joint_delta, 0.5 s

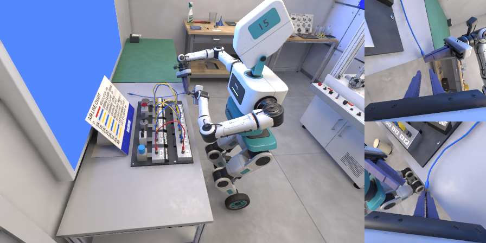R joints 86 85 -94 92 -58 89 -32, 353 -398 30, -16 52 -84, 54 -67 -52, 4. L joints 66 -2 -88 98 -129 37 101, 316 -311 64, 3 -87 -49, -8 -49 87, 27. Torso joints 269. Base. Camera 587 862 816, -13 -75 -65, -99 12 6

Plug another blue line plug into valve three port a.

R457626480572551428274496 L489458490432510477472500 B500500500
